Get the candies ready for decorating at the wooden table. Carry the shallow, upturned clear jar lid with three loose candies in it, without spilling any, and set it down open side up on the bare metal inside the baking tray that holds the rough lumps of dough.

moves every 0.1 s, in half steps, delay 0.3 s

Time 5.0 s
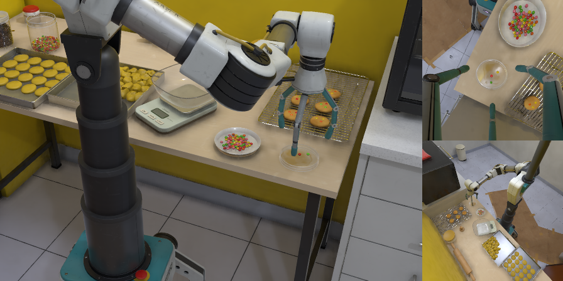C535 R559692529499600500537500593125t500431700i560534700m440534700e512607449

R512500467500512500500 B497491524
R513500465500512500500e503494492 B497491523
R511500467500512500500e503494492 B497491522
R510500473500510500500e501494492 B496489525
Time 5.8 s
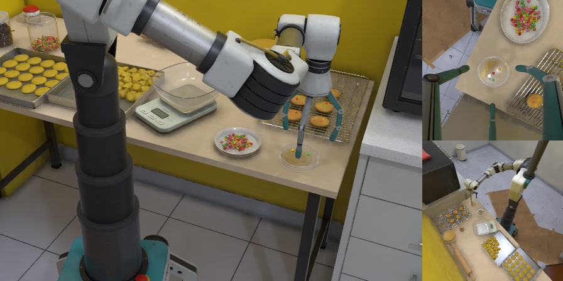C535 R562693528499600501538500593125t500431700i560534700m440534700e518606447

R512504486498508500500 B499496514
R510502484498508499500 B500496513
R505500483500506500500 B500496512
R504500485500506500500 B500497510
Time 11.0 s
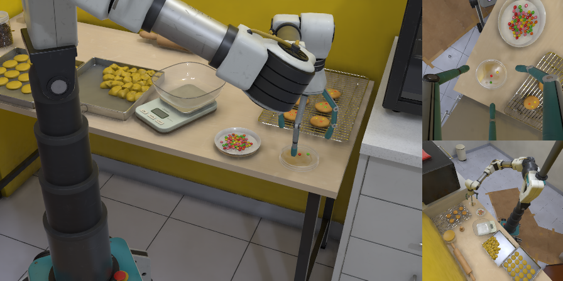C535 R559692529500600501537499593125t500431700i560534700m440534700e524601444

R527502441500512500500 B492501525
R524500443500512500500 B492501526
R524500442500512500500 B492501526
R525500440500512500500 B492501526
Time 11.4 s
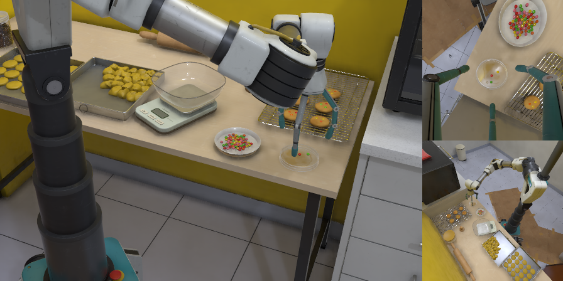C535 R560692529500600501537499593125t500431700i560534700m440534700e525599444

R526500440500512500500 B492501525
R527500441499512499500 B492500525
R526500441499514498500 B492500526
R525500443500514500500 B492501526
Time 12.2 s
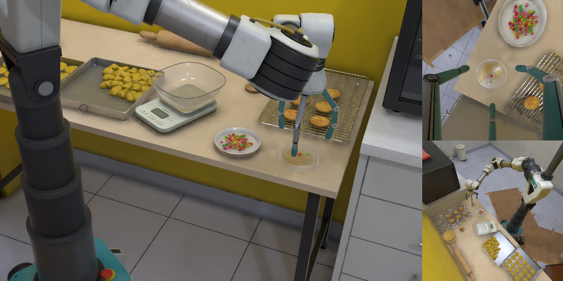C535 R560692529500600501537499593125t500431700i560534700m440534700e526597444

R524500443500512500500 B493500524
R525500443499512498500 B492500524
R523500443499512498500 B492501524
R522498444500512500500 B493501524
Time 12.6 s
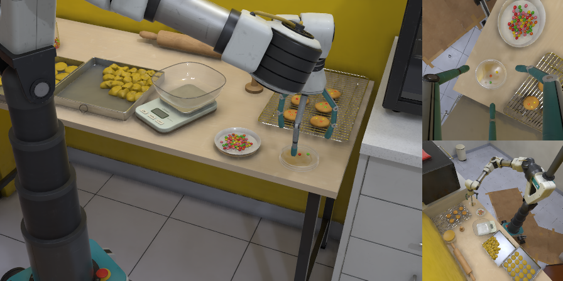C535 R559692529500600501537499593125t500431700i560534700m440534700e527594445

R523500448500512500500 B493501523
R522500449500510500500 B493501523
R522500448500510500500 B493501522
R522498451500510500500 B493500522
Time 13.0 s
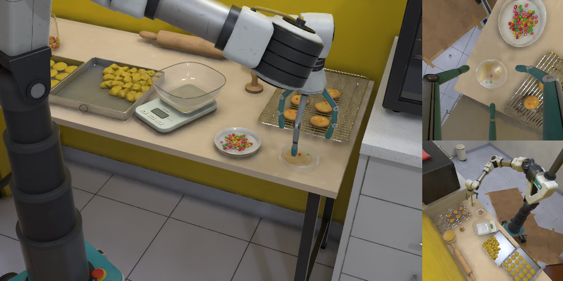C535 R559692529500600501537499593125t500431700i560534700m440534700e527592445

R522500449500510500500 B493500521
R521502450500510500500 B494501521
R522502451500510500500 B494501520
R520500456499510498500 B493501520
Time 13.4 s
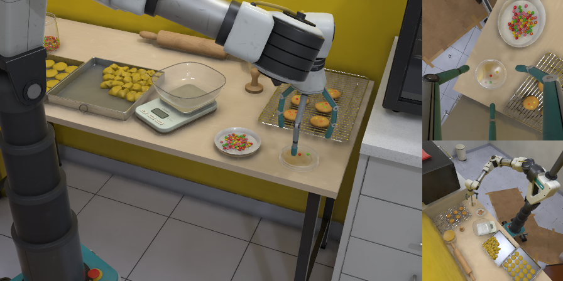C535 R559692529500600501536499593125t500431700i560534700m440534700e527590445

R523500456499510498500 B491501522
R521500455500510500500 B489503523
R520498458500510500500 B488503522
R513498467500508500500 B488502523
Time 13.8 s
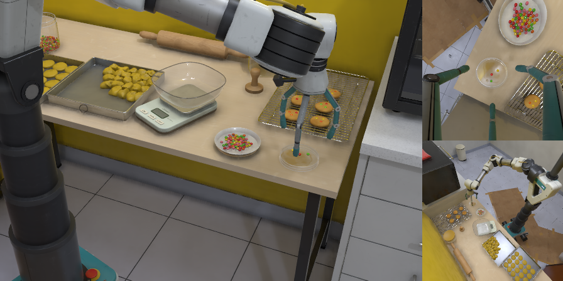C535 R561692529500600501537499593125t500431700i560534700m440534700e529588446

R510500475497508499500e500488487 B487499524
R509502478497508499500 B488497522
R510500473497508499500 B493496517
R516504470498506501500 B498498513
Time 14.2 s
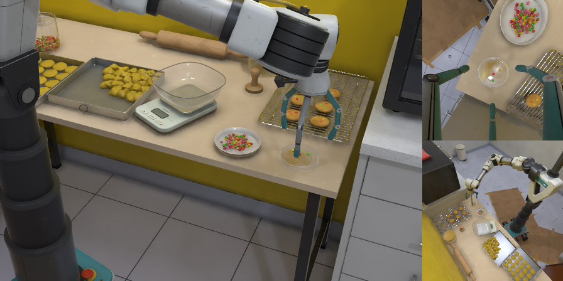C535 R560692528500600502537498593125t500431700i560534700m440534700e528587449

R514506475498506501500 B500499512
R512502476500506500500 B501500511
R508500475500506500500 B500501510
R506500478500506500500 B499501509
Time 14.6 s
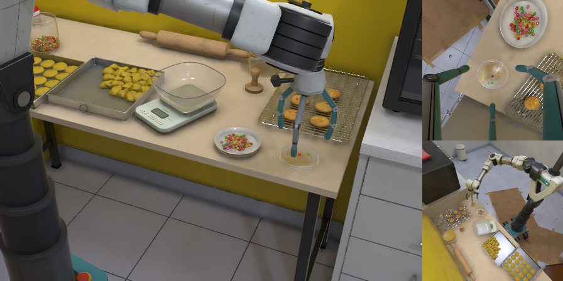C535 R559692528500600501536499593125t500431700i560534700m440534700e528585450

R507500480 B499501509
R510502481500504500500 B498500509
R508504484498504500500 B498500508
R508502484500504500500 B498500507
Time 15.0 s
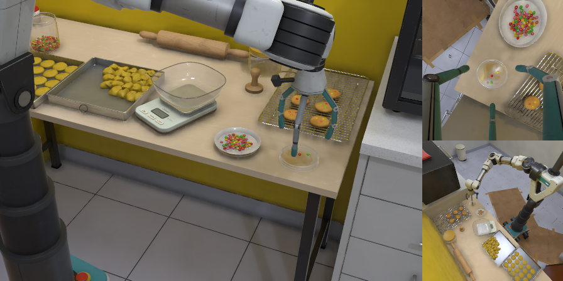C535 R559692528500600501537499593125t500431700i560534700m440534700e529583451

R507502484500504500500 B498500507
R504502489 B498500506
R502502491498502500500 B498500505
R501502494498502500500 B499500503
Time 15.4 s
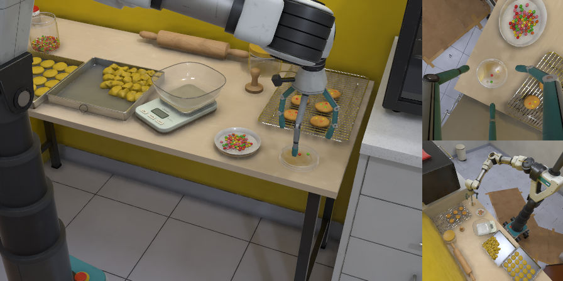C535 R560692529500600501537499593125t500431700i560534700m440534700e529582451

R501502496 B499500503
hold
R500502500
R498502500
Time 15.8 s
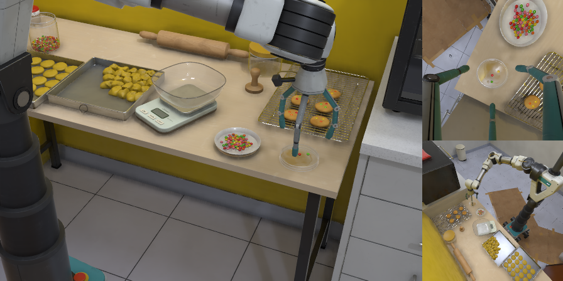C535 R560692528500600501537499593125t500431700i560534700m440534700e529581451

hold
hold
R498500502 E498500
E487500
E465499
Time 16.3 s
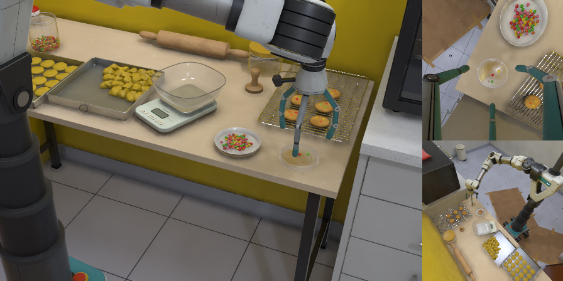C535 R560692528500600501537499593125t500431700i560534700m440534700e529581451

E438498
E410498
E384497
E361497
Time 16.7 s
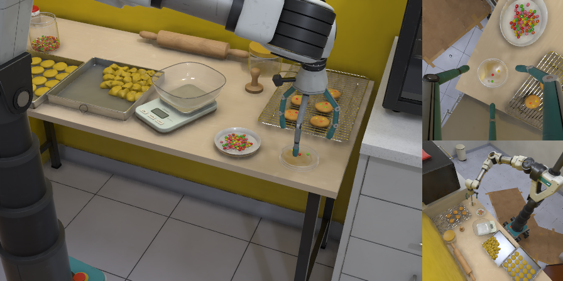C535 R560692528500600501537499593125t500431700i560534700m440534700e529581451

E344496
E333496
E328496
E329496
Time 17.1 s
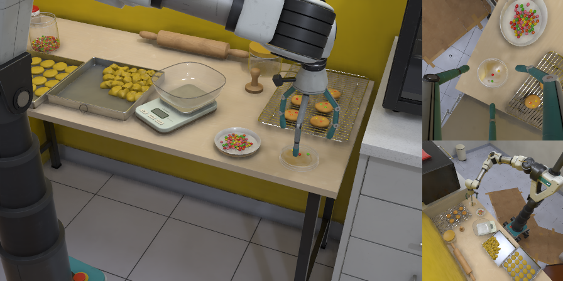C535 R560692528500600501537499593125t500431700i560534700m440534700e529581451

E336496
E349496
E368497
E391498
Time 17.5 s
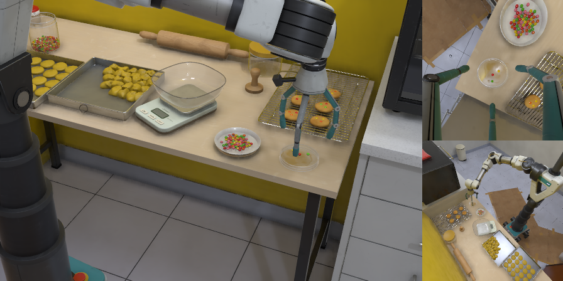C535 R560692528500600501537499593125t500431700i560534700m440534700e529581451

E419498
E449499
hold
hold
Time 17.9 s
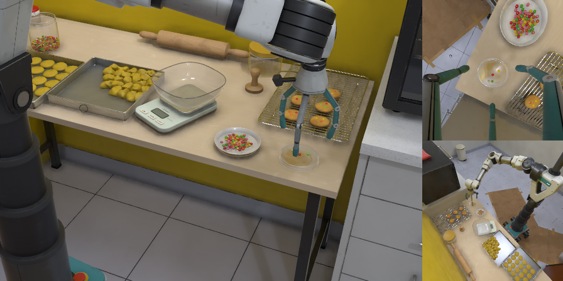C535 R560692528500600501537499593125t500431700i560534700m440534700e529581451

hold
hold
hold
hold
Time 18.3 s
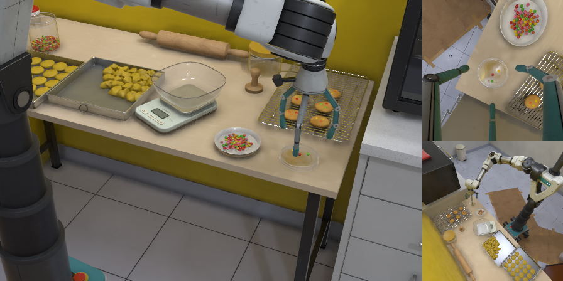C535 R560692528500600501537499593125t500431700i560534700m440534700e529581451

R497504502t500501500
R497508502i499500500m501500500
R497514502t500510500i488493500m512493500
R497520502t500502500i499499500m501499500
R498524504t500506500i493496500m507496500
R498526504t500498500i504502500m496502500
R498530504t500499500
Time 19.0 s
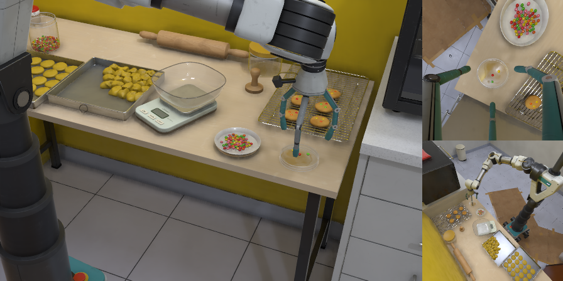C535 R560693528500600501537499593112t500436700i553531700m447531700e529581451

R498532501
R498534501
R498534501
R498534504500502500500
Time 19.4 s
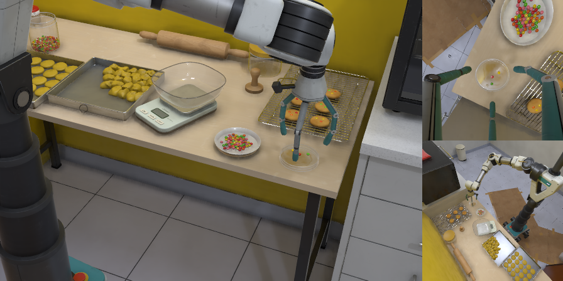C535 R560697528500600501537499593116t500435700i556532700m444532700e529583453

R498532504
R497528502
R497524502
R495518504
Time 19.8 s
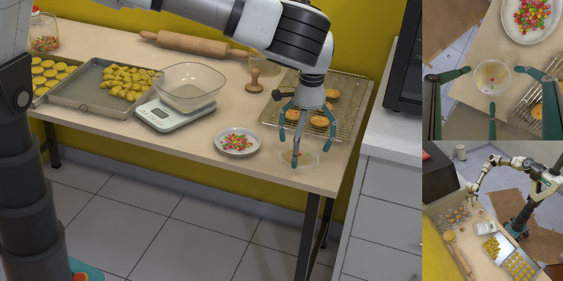C535 R560703528500600501537499593117t500435700i556532700m444532700e528586454

R497512502
hold
hold
hold
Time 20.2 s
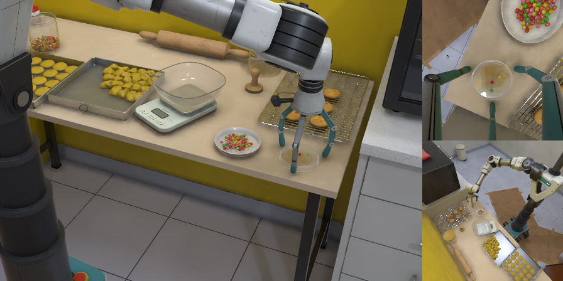C535 R560706529500600501538499593117t500435700i556532700m444532700e528588456

R497502502
hold
R495504504
R495504506
R493504508
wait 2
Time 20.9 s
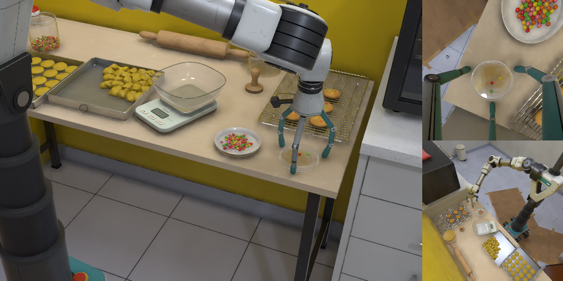C535 R560707529500600501538499593117t500435700i556532700m444532700e528588456

hold
R497500500
hold
R498500497
hold
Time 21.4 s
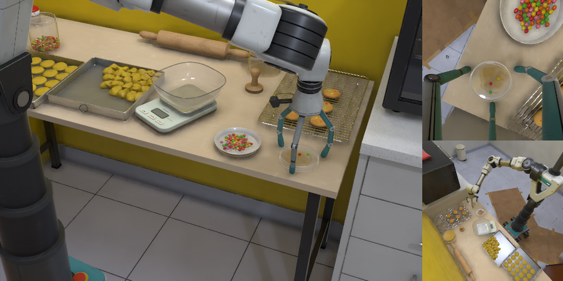C535 R560707529500600501538499593117t500435700i556532700m444532700e528588456

hold
R497502500
Rt500504500i497498500m503498500
hold
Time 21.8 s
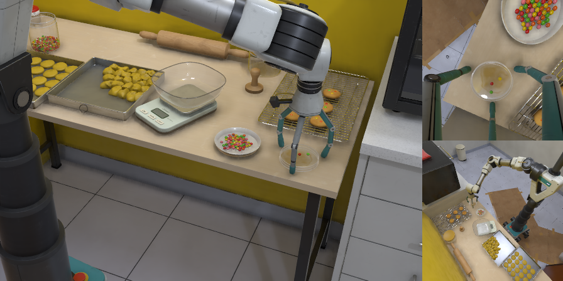C535 R560707529500600501538499593117t500435700i556532700m444532700e528588456

Rt500504500i496498500m504498500
Rt500505500i496498500m504498500
Rm504498500
Rt500505500i496498500m504498500
Rt500505500i496498500m504498500
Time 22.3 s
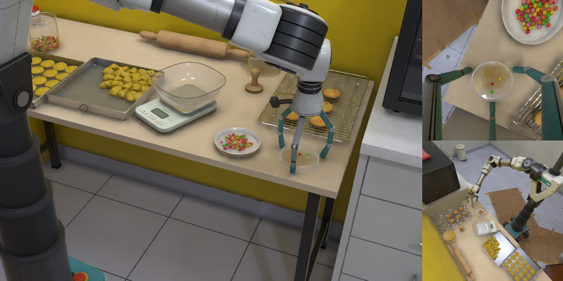C535 R560707528500600501538499593109t500439700i553530700m447530700e528588455

Rm504498500
Rt500501500i498499500m502499500
Rt500505500i492495500m508495500
Rt500507499i490494499m509494499
Rm510494499
hold
Rt500507500
hold
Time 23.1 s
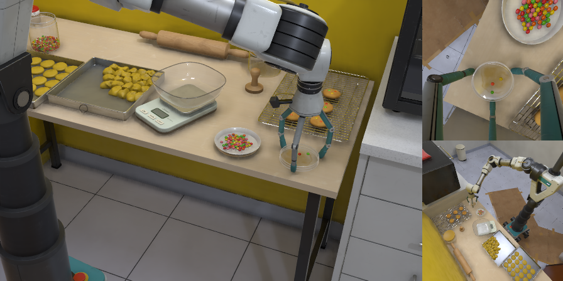C535 R560707528500600501538499593099t500445699i548528700m451528700e528588455

hold
R497500502
hold
R497496502
R497496502
R497494502
R497492502
R497492502
R497492502
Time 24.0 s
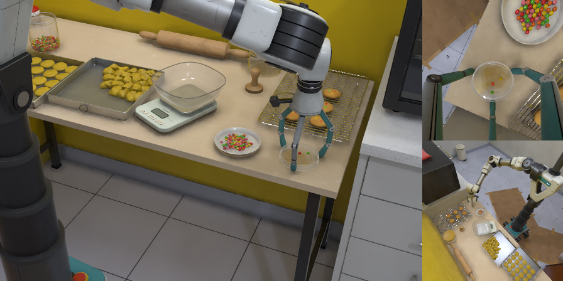C535 R560706528500600501538499593098t500445699i548528699m452528699e528588455

R497492502
R497492502
hold
R498498501
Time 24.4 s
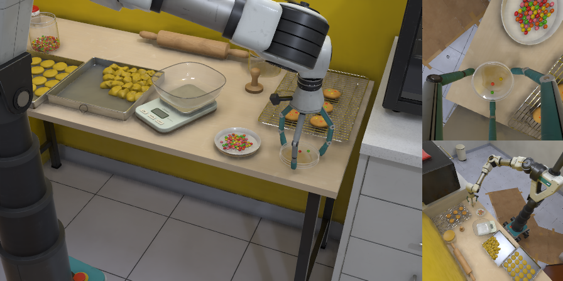C535 R560705528500600501538499593098t500445699i548528699m452528699e528587455

R498500501
hold
hold
R495500504
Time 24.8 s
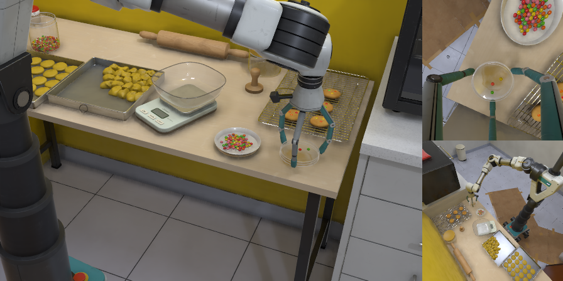C535 R560703528500600501538499593098t500445699i548528699m452528699e528586454

R492496503
R489492506498498501500
R486488508498496501500
R482484509
R478478511500496500500
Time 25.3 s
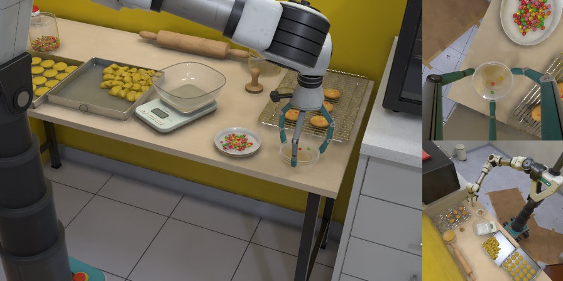C535 R560703529500600501538499593098t500445699i548528699m452528699e528586454

R476474511500494500500
R471472514
R469470518498494501500
R467468520498492501500
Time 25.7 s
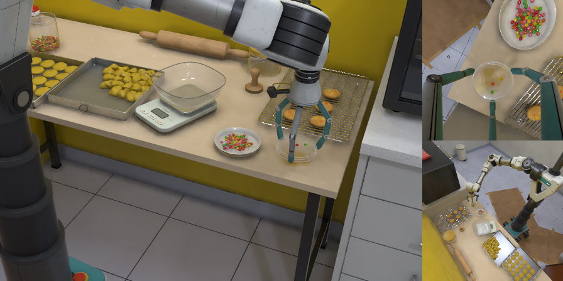C535 R557700529500600501536500593098t500445699i548528699m452528699e529585453

R464466519498492501500
R462464519500492500500
R462464519500492500500
R460464520500492500500
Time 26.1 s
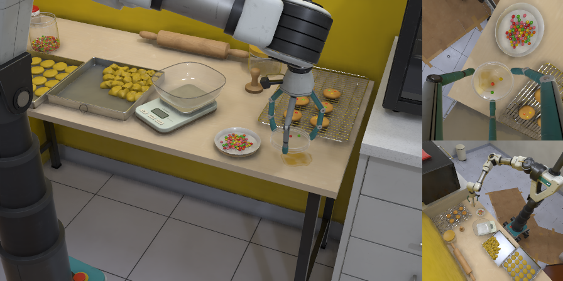C535 R552694532500600501532500595098t500445699i548528699m452528699e529583453

R460466520498492501500
R458468521498492501500
R458472521498490501500
R458474521498490501500
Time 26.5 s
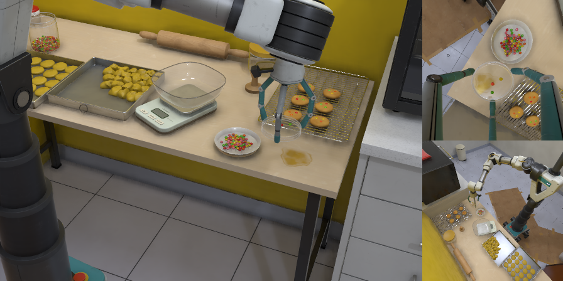C535 R546688535500600501528499596098t500445699i548528699m452528699e529582452

R462478519498492501500
R463480520500492500500e502488496
R463486518500492500500e502488496
R466490518500492500500
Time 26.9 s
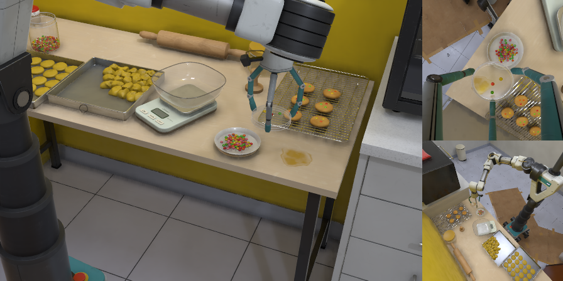C535 R539682538500600501522500597098t500445699i548528699m452528699e529581453

R466496518498494501500
R468500517498494501500
R471502514498494501500
R474502512500494500500
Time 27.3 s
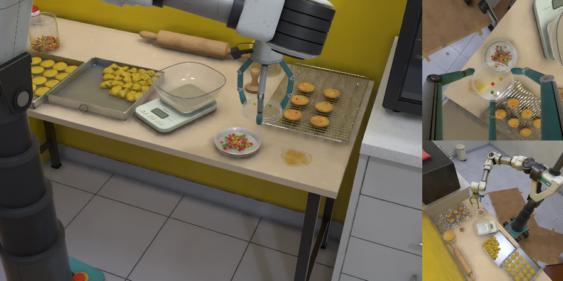C535 R533679541500600501518499598098t500445699i548528699m452528699e530581455

R478504511
R483504510500496500500
R487504510
R490502507
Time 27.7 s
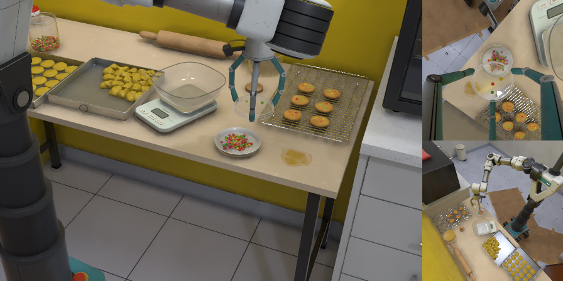C535 R529678543499600500514500599098t500445699i548528699m452528699e530582457

hold
hold
hold
R495504504
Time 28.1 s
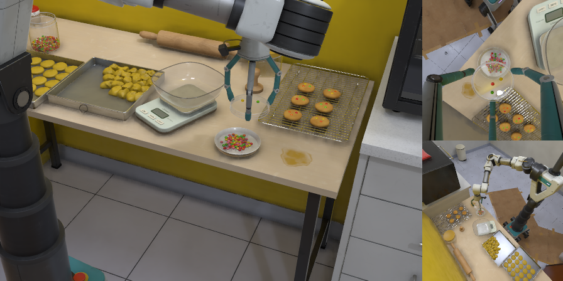C535 R526678544500600501513499599098t500445699i548528699m452528699e530583458

R492504506500498500500
R486504508499496498500m508494500
R481502512
R474502515498494501500
R468502517498492501500
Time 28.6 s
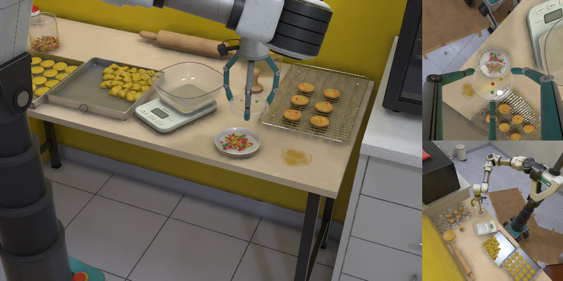C535 R526678544500600501512499599098t500445699i548528699m452528699e530583458

R462504519500490500500
R456504521500490500500
R451504524500488500500
R448502527500488500500
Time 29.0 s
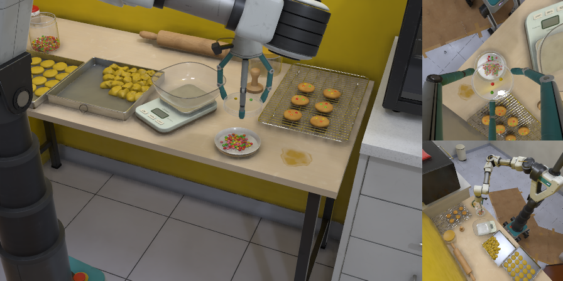C535 R521678546500600500508500600099t500445699i548528699m451528700e530584460

R442502529498486501500
R438502531498486501500
R434504535500484500500
R431504534500484500500e497508522
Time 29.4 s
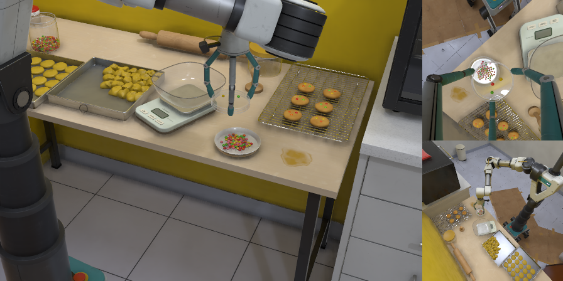C535 R513678550500600501501499600098t500445699i548528699m451528700e529587464

R426504535500482500500e496508525
R423504537500482500500e494510529
R421504541500482500500i492494500m510495500
R418502541498480501500
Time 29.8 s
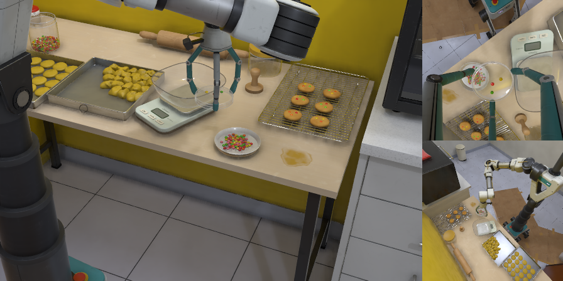C535 R502678555500600500492500600098t500445699i548528699m451528700e528591471

R417502542498480501500
R416502541500480500500
R414504542500480500500
R412504543500478500500
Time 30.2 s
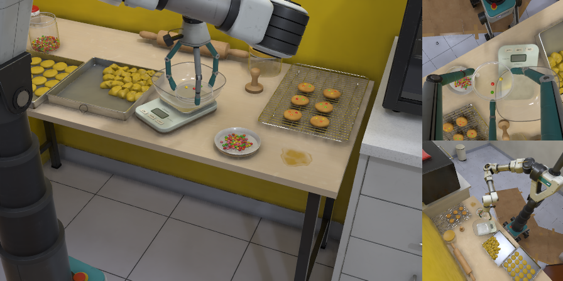C535 R489678562500600500480500598098t500445699i549527700m452528700e525595482

R411504544500478500500
R411504544500478500500e480508547
R411504544500478500500
R411504544500478500500m508494499
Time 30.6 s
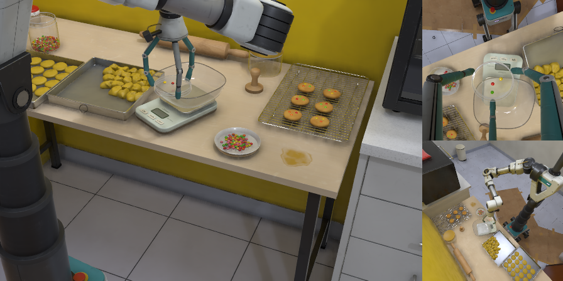C535 R474678569500600500468500595098t500445699i549527700m452528700e521600494

R410504543498480501500
R410504543500480500500
R411504541500480500500
R412504543501478502500
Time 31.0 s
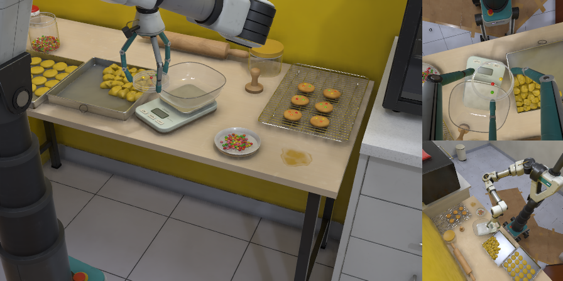C535 R458679576500600500456500590098t500445699i549527700m452528700e514603507

R415502543501478502500
R416504541500480500500
R420506540500480500500
R422508539500482500500
